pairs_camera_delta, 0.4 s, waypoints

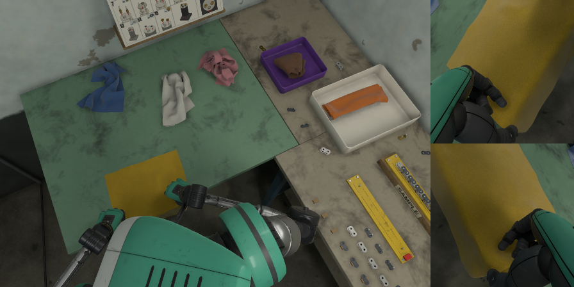R -131 210 1220, 10 44 89, -83 -46 32, 17, tips 15 24 124, 15 68 125, 6 44 74, -10 40 66, -22 39 59. L -331 295 1184, -1 52 85, -6 85 -52, 16, tips 15 -25 125, 15 -68 125, 6 -44 74, -10 -40 66, -22 -39 59. Base. Camera 2042, 0 -39 -92

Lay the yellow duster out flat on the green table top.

R: position x=+1 y=+1 z=+1 rotation rx=-0.2 ry=+0.3 rz=+0.0 grip=-1 thumb thumb_x=+0 thumb_y=+1 thumb_z=+0 index index_x=-1 index_y=-1 index_z=+0 middle middle_x=+0 middle_y=+0 middle_z=+0 ring ring_x=+0 ring_y=+0 ring_z=+0 little little_x=+0 little_y=+0 little_z=+0 | L: position x=+0 y=+0 z=+0 rotation rx=-0.1 ry=+0.0 rz=+0.0 grip=-1 thumb thumb_x=+0 thumb_y=+1 thumb_z=-1 index index_x=+0 index_y=+0 index_z=+0 middle middle_x=+0 middle_y=+0 middle_z=+0 ring ring_x=+0 ring_y=+0 ring_z=+0 little little_x=+0 little_y=+0 little_z=+0 | base forward=+0 left=+0 turn_left=+0.0
